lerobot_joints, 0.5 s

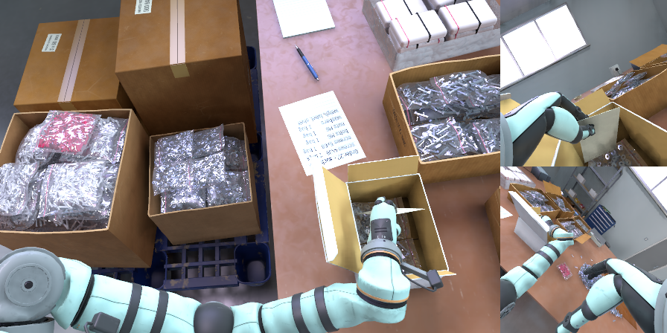R joints 151 36 -86 106 -111 100 -110, 397 79 350, 0 0 -100, 100 0 0, 81, tips 13 -10 103, 18 89 104, 3 89 105. L joints 70 -2 32 62 -55 -95 114, 694 371 136, 34 48 -81, 10 -88 -47, 0, tips 13 -33 104, 18 -41 105, 4 -41 105. Torso joints 155. Camera 501 58 941, -7 48 -88, 99 -5 -11
{"right_j1.pos": 151.1, "right_j2.pos": 35.9, "right_j3.pos": -86.1, "right_j4.pos": 105.7, "right_j5.pos": -110.7, "right_j6.pos": 100.4, "right_j7.pos": -109.8, "right_grip.pos": 100, "right_thumb_x.pos": 12.6, "right_thumb_y.pos": -10.2, "right_thumb_z.pos": 103.3, "right_index_x.pos": 17.8, "right_index_y.pos": 89.0, "right_index_z.pos": 104.3, "right_middle_x.pos": 3.4, "right_middle_y.pos": 89.5, "right_middle_z.pos": 105.3, "left_j1.pos": 70.4, "left_j2.pos": -2.1, "left_j3.pos": 31.7, "left_j4.pos": 62.0, "left_j5.pos": -54.8, "left_j6.pos": -95.4, "left_j7.pos": 113.6, "left_grip.pos": 0, "left_thumb_x.pos": 13.1, "left_thumb_y.pos": -32.9, "left_thumb_z.pos": 104.2, "left_index_x.pos": 18.0, "left_index_y.pos": -40.5, "left_index_z.pos": 105.0, "left_middle_x.pos": 3.9, "left_middle_y.pos": -41.4, "left_middle_z.pos": 104.9, "t1.pos": 155.1}

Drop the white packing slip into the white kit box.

{"right_j1.pos": 151.1, "right_j2.pos": 35.9, "right_j3.pos": -86.1, "right_j4.pos": 105.7, "right_j5.pos": -110.7, "right_j6.pos": 100.4, "right_j7.pos": -109.9, "right_grip.pos": 100, "right_thumb_x.pos": 12.6, "right_thumb_y.pos": -10.2, "right_thumb_z.pos": 103.3, "right_index_x.pos": 17.8, "right_index_y.pos": 89.0, "right_index_z.pos": 104.3, "right_middle_x.pos": 3.4, "right_middle_y.pos": 89.4, "right_middle_z.pos": 105.3, "left_j1.pos": 70.4, "left_j2.pos": -2.0, "left_j3.pos": 31.8, "left_j4.pos": 61.5, "left_j5.pos": -54.9, "left_j6.pos": -95.2, "left_j7.pos": 113.8, "left_grip.pos": 0, "left_thumb_x.pos": 15.5, "left_thumb_y.pos": -45.9, "left_thumb_z.pos": 99.2, "left_index_x.pos": 16.7, "left_index_y.pos": -32.4, "left_index_z.pos": 101.6, "left_middle_x.pos": 4.1, "left_middle_y.pos": -36.6, "left_middle_z.pos": 102.3, "t1.pos": 155.0}
